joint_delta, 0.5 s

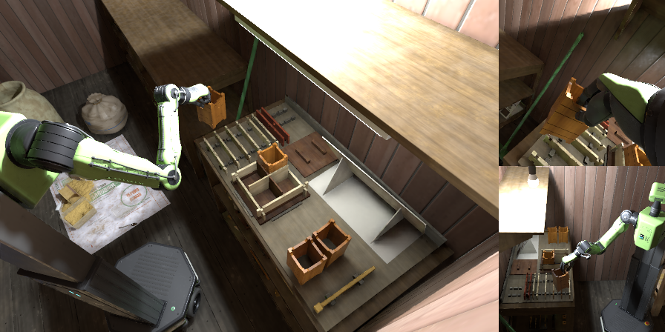R joints 20 23 113 -85 34, 581 -321 270, 27 -6 -96, 82 -51 26, 2, tips 15 38 123, 25 55 125, 8 57 126, -10 37 59. Torso joints 847. Base. Camera -265 -771 1054, 57 19 -80, 22 -97 -8

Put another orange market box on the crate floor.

R452596607425563498t504529486i496486494m498486492r500500500 B500500500
